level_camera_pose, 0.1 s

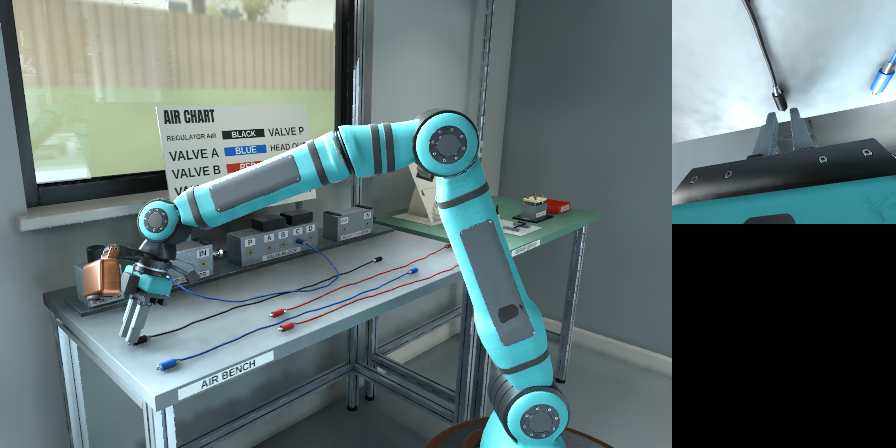R -390 455 907, -29 91 -29, 71 0 -71, 19. Camera 483, 0 25 97, 100 -1 0
R402614477471591471571500429019

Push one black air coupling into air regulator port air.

R402616477471591471571500429019
